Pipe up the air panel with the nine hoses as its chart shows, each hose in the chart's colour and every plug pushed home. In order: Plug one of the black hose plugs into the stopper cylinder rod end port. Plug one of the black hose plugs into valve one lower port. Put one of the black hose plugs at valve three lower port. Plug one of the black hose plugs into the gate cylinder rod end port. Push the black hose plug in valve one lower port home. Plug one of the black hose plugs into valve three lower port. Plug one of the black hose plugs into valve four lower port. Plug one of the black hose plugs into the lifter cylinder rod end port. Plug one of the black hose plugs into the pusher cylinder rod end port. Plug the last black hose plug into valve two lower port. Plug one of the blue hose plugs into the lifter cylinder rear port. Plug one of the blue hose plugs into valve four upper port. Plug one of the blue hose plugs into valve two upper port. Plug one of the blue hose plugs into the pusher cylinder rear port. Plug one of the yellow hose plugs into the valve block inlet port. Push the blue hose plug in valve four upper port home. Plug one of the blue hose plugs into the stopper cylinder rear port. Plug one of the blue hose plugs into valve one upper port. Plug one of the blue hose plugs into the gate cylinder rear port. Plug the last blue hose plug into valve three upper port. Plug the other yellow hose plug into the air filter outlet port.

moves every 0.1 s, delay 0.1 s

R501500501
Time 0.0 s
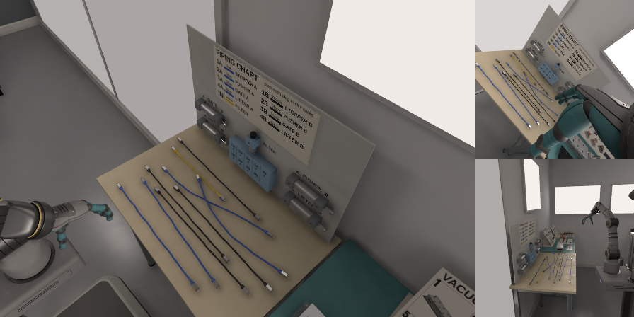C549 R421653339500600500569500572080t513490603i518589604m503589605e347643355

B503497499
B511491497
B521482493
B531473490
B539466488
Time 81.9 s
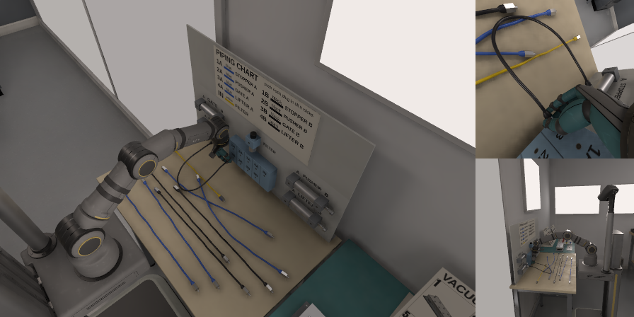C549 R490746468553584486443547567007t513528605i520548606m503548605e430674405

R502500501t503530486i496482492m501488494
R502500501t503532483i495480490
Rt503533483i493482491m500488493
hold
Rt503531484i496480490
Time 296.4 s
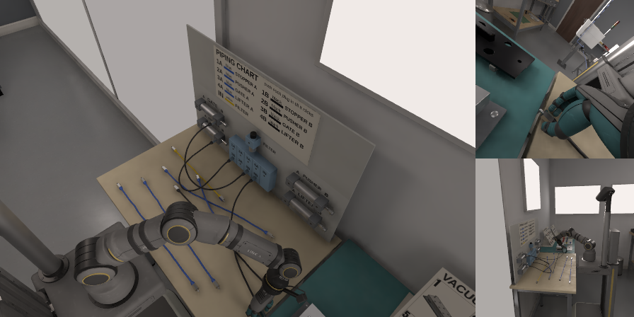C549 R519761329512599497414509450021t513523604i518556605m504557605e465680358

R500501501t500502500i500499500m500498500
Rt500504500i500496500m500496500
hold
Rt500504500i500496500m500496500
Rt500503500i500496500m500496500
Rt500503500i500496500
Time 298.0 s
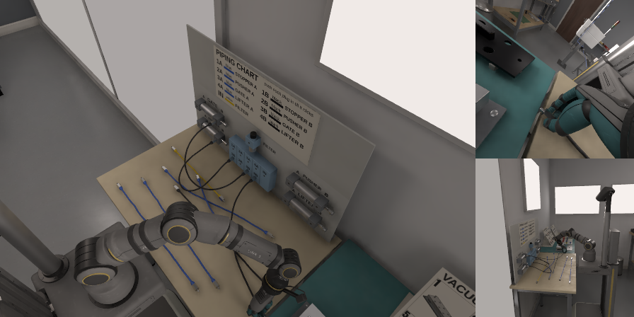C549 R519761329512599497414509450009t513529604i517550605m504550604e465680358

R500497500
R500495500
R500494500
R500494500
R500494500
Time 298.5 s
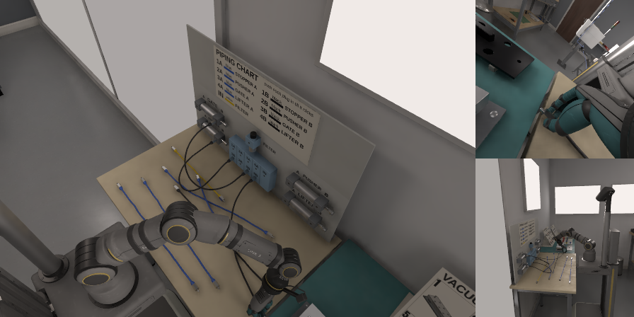C549 R519760329512599497414509450009t513529604i517550605m504550605e465679358

R500493500
R500491502
R500490503
R500490504
R500492503
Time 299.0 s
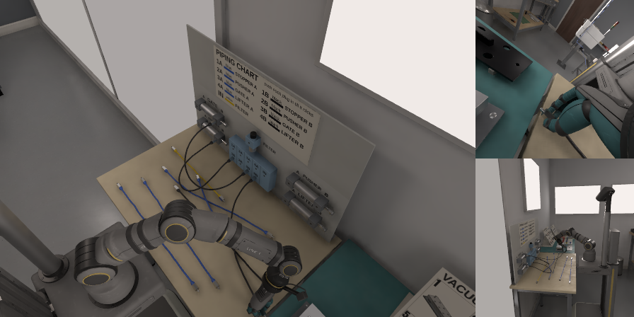C549 R519757329512599497414509450009t513529604i517550605m504550605e464678358

hold
hold
hold
hold
R502498502500498500500t501514495i500491496m500496498
R503495505500496499500t502518493i500488495m500494497
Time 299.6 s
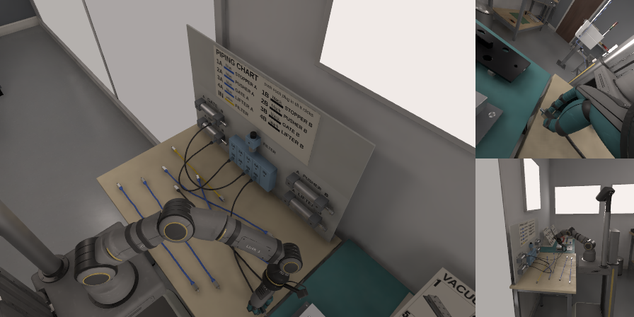C549 R519755330512599497414509450009t513529604i517550605m504550605e464677358

R506491509500491499500t502519493i500487495
R508487513500487498500m500493497
R510484516501483498500
R512481518501480497500t502519492
R513479520501478497500t502520492
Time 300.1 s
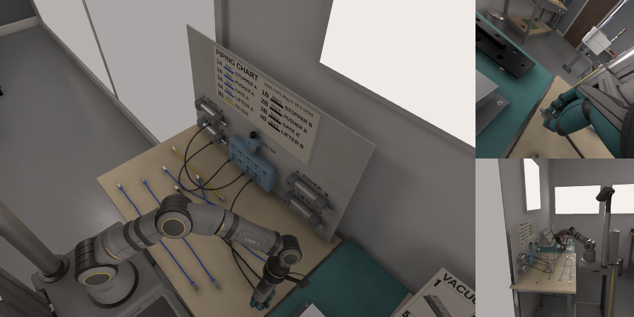C549 R522752334514599499421510440008t513529604i519550605m503550604e462675360

R513478521500477496500
R513479522500476496500
R513481522500476496500
R514485522501476497500
R514489522501476497500
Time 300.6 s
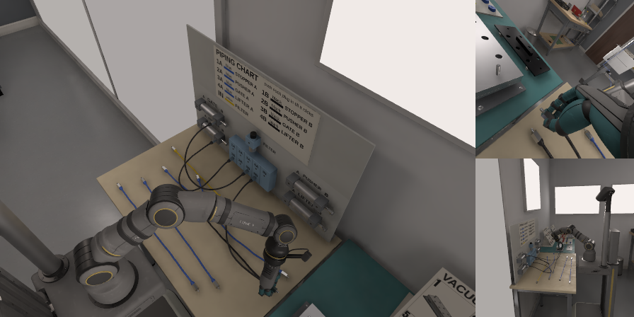C549 R527744342518598505444514418008t513529604i519550605m503550604e457669364

R513492522501477497500
R512494522500477496500
R512496523500477496500
R512497522500477496500
R512497523501476497500
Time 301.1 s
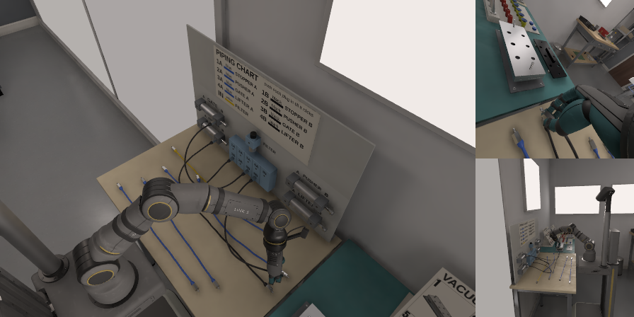C549 R533740352520597512477517404008t513529604i519550605m503550604e453665366

R512497522501476497500
R513497523501476496500
R513496523501476496500
R513496523501476496500
R513496522500476496500
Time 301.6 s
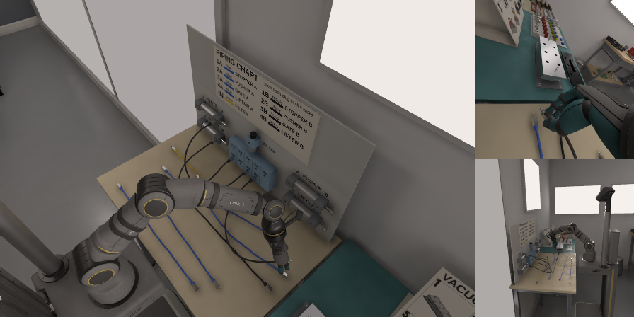C549 R537739361519596519507518402008t513529604i519550605m503550604e451663367

R513496523500477497500e499496495
R514497523500477497500
R516499525501477497500
R518501527501477496500
R521504531501478496500
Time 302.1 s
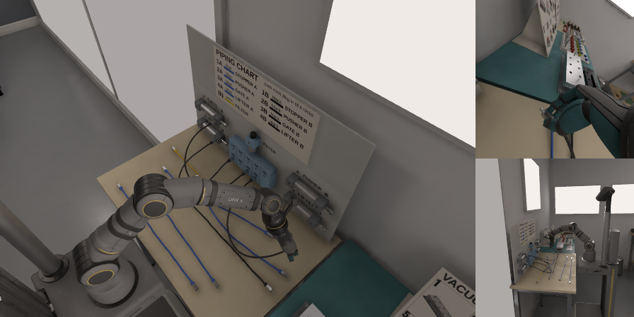C549 R542738370516595525539517410008t513529604i519550605m503550604e450662366

R523507532501479496500
R523509530501482497500
R522509527501485498500
R519508522501490498500
R515506517500494499500
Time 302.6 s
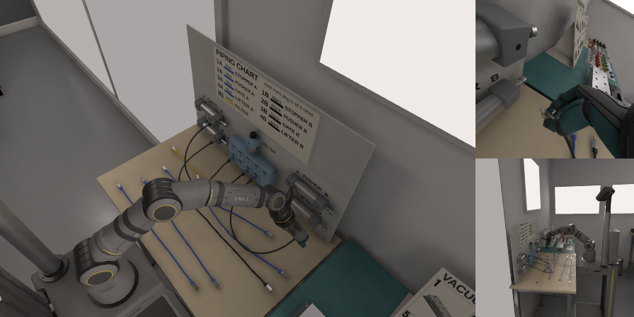C549 R552741384512594531564516425008t513529604i519550605m503550604e456669367

R512505512500497499500
R510504509
R508503507
R506502505t503520492i498487494m501493497
hold
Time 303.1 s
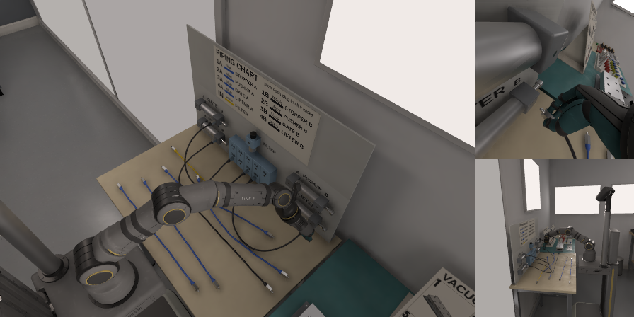C549 R556743388512594531567515428008t513529604i519550605m503550604e459674368

hold
hold
hold
R501500500t502517493i500489496m500495498
R502500501t502515495i500491497m500496499
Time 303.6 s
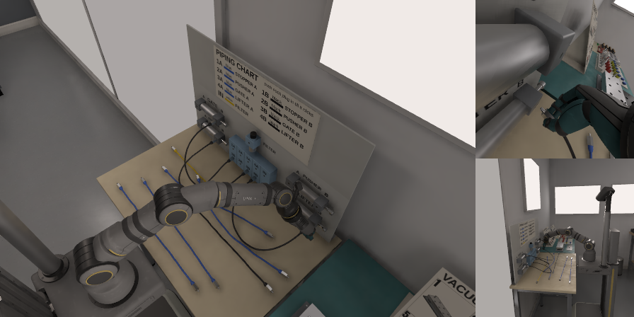C549 R557743389512594531567515428008t513529604i517550604m504549604e460675368

R503500502t502513496
R504500502t501512496i500492497m501496498
R504501503t501511496
R504501503m500497498
R503501503i499493498m500497499
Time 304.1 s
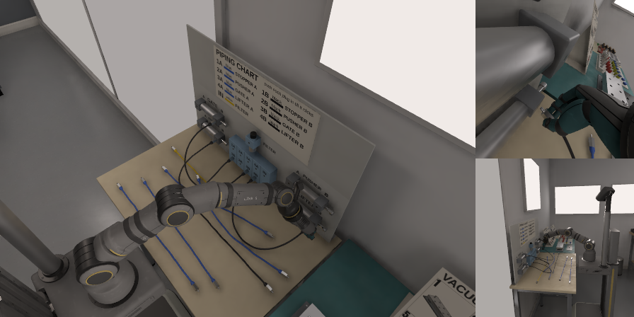C549 R558744389512594531567515428009t514528604i518550605m504549604e460676368

R503500502t501511497
R502498502
R502497501t501510497i500494498
R501496500
R501496500
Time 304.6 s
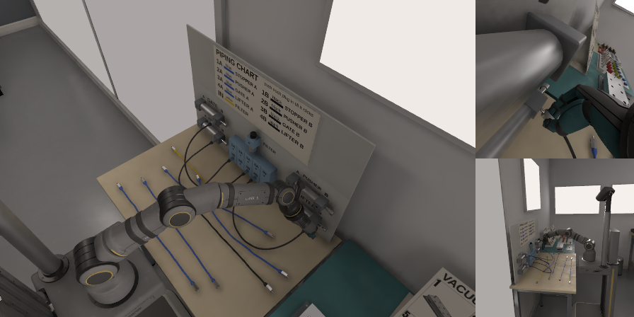C549 R559744390512594531567515428009t513528604i517550605m504550605e461678369

R501495500
R501495500
R501495500
hold
hold
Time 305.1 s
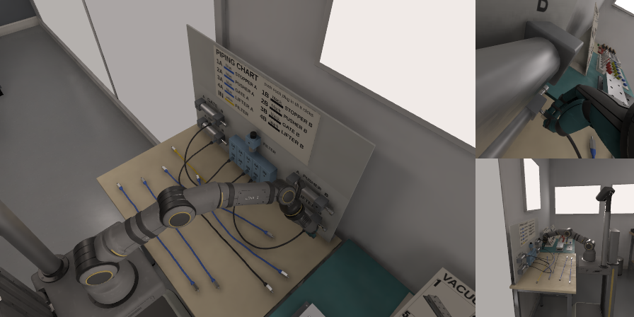C549 R559742390512594531567515428009t512528604i517550605m504550605e461678369

hold
R500498501
hold
hold
hold
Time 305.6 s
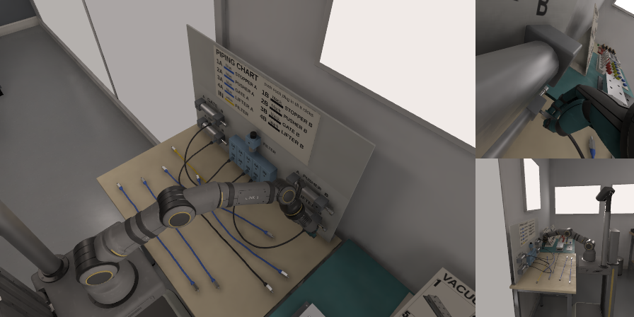C549 R559742390512594531567515428009t512528604i517550605m504550605e461678369

hold
Rt503515495i500491497m500495498
R501500501t503518494i500489496
Rt503518493i500488495m500494497
hold
R502500502
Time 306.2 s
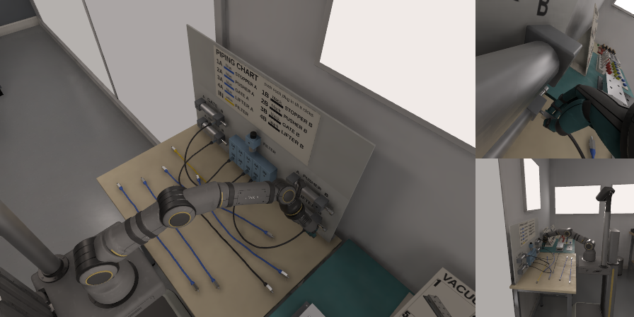C549 R559742390512594531567515428008t513529604i518550605m504550605e461678369

hold
hold
hold
R501499502
hold
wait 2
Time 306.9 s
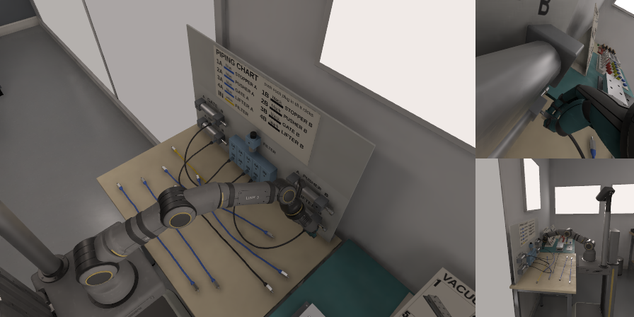C549 R559742390512594531567515428008t512529604i518549605m504550604e462679369

Rt505527488i499483493m500491496
Rt506532483i499479490m500489495
R501498503t506533482i498478489m501488494
R502498505
hold
R503499506
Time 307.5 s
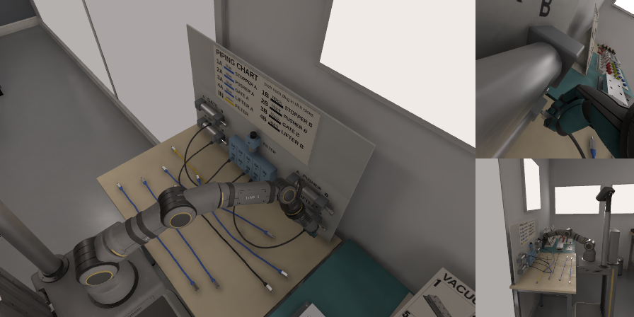C549 R559742391512594531567515428007t512530604i517549605m504549604e462679369

R503499506
R504499507
R504499507
R504499508
R505499508t509532482
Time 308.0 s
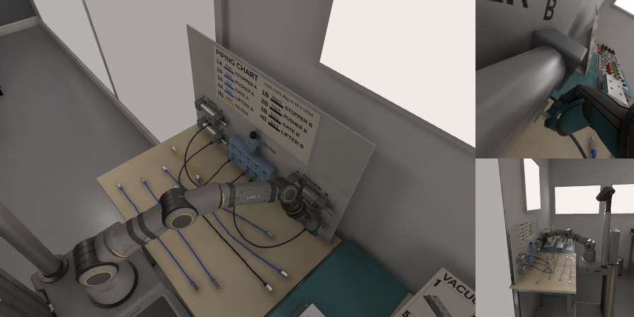C549 R560742391512595531567515427007t511530604i517549605m505550604e463681369

R504499507
R504499507
hold
R504499507
R504499507
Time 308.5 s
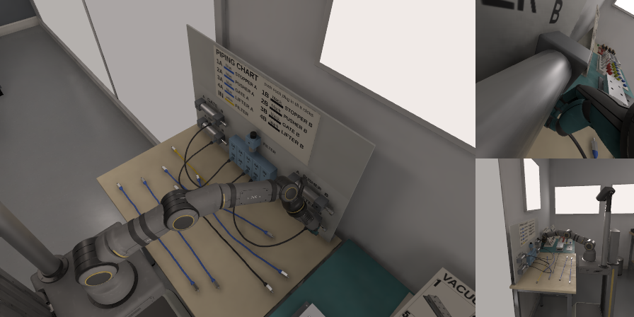C549 R561742392511595530567515427007t511530604i516549605m505550604e463683369

Rt506533482m499489495
hold
hold
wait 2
R502500505
R501500503
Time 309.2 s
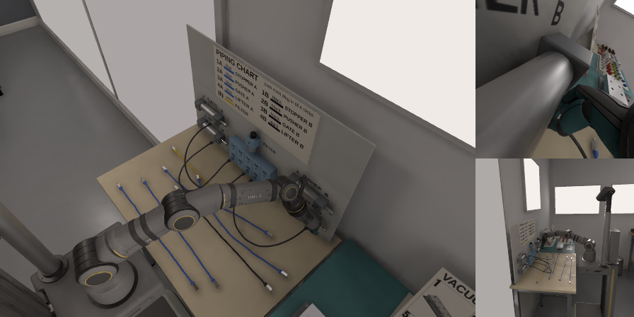C549 R561742392512595530567515427007t509530604i516549605m504550604e463683370

R501500502
R500500500
R499500499
R498500499
R499500499
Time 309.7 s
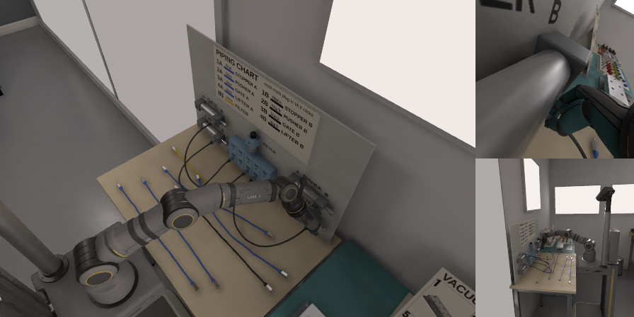C549 R561742392512594531567515428007t511530604i517549605m504550604e463681369

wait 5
R499500499
hold
hold
hold
Rt503525488i500483492m499491496
Rt501509497i500494498m500497499
R498497498t500499500i499500500m500501500
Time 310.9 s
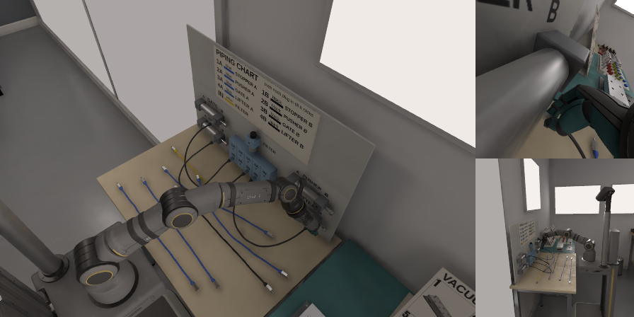C549 R560742392512594531567515428008t512529604i518550605m504550604e462680369

R496494496t500499500i499501500
R494491494t499499500i499502500m501502500
R494490493t500499500i500502500m500502500
R496493495t500495500i500504500m500505500
R498496497m499503500
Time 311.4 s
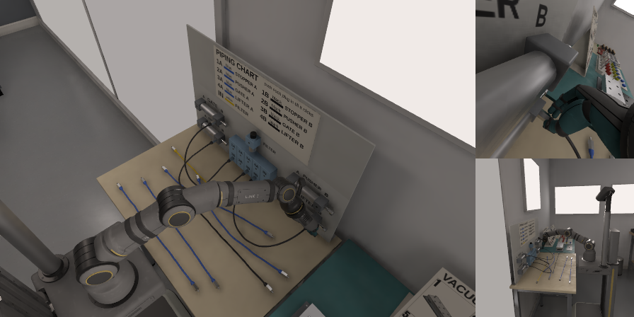C549 R559740390512594531567515428013t512527604i517553605m505552605e460676368

Rt501497500i501502500
Rm499501500
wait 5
R501499500
hold
hold
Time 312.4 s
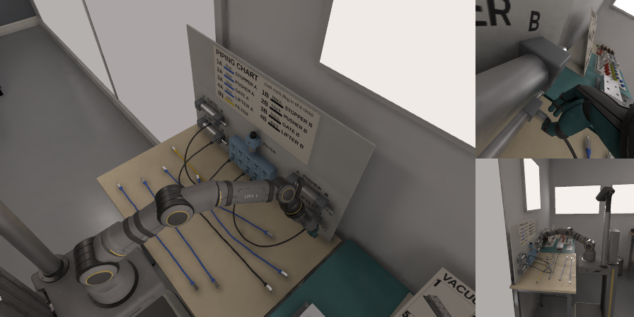C549 R559739390512594531567515428020t513523604i518555605m503556605e460676368

R500500500
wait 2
R498498498
R496496496
R491492492
R487488488500501501500
